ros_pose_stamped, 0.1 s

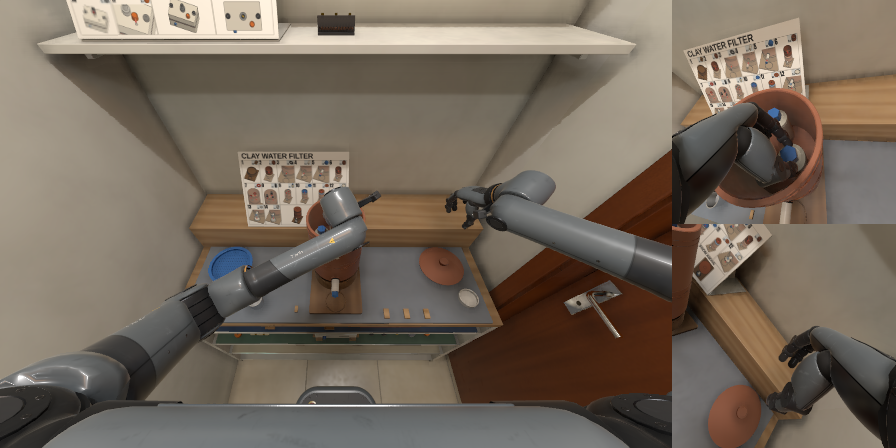R 586 -375 366, 5 -10 -99, 96 27 2, 52, tips 17 12 124, 27 81 125, 6 81 124, -13 41 66. L 565 -36 334, 0 -32 -95, -86 -48 17, 12, tips 17 -24 123, 25 -60 125, 6 -44 68, -13 -40 60. Base. Head 0 50. Camera 127 0 875, 64 0 -77, 0 -100 0
right_pose: {position: {x: 0.5856, y: -0.3750, z: 0.3664}, orientation: {x: 0.604, y: 0.795, z: -0.025, w: 0.048}}
right_gripper: {position: 0.0520}
right_thumb: {thumb_x: 0.0167, thumb_y: 0.0125, thumb_z: 0.1237}
right_index: {index_x: 0.0266, index_y: 0.0805, index_z: 0.1246}
right_middle: {middle_x: 0.0056, middle_y: 0.0814, middle_z: 0.1242}
right_ring: {ring_x: -0.0132, ring_y: 0.0407, ring_z: 0.0663}
left_pose: {position: {x: 0.5653, y: -0.0355, z: 0.3337}, orientation: {x: 0.856, y: -0.490, z: 0.081, w: 0.143}}
left_gripper: {position: 0.0115}
left_thumb: {thumb_x: 0.0165, thumb_y: -0.0238, thumb_z: 0.1233}
left_index: {index_x: 0.0246, index_y: -0.0598, index_z: 0.1250}
left_middle: {middle_x: 0.0056, middle_y: -0.0440, middle_z: 0.0684}
left_ring: {ring_x: -0.0133, ring_y: -0.0405, ring_z: 0.0604}
base: {forward: 0.0000, left: 0.0000, turn_left: 0.000}
head: {pan: 0.000, tilt: 0.873}

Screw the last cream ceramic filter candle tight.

right_pose: {position: {x: 0.5857, y: -0.3750, z: 0.3664}, orientation: {x: 0.604, y: 0.795, z: -0.025, w: 0.048}}
right_gripper: {position: 0.0524}
right_thumb: {thumb_x: 0.0168, thumb_y: 0.0126, thumb_z: 0.1237}
right_index: {index_x: 0.0271, index_y: 0.0807, index_z: 0.1246}
right_middle: {middle_x: 0.0056, middle_y: 0.0815, middle_z: 0.1242}
right_ring: {ring_x: -0.0134, ring_y: 0.0407, ring_z: 0.0660}
left_pose: {position: {x: 0.5661, y: -0.0352, z: 0.3342}, orientation: {x: 0.823, y: -0.544, z: 0.071, w: 0.148}}
left_gripper: {position: 0.0000}
left_thumb: {thumb_x: 0.0175, thumb_y: -0.0300, thumb_z: 0.1223}
left_index: {index_x: 0.0246, index_y: -0.0533, index_z: 0.1229}
left_middle: {middle_x: 0.0056, middle_y: -0.0440, middle_z: 0.0658}
left_ring: {ring_x: -0.0132, ring_y: -0.0410, ring_z: 0.0583}
head: {pan: 0.003, tilt: 0.872}
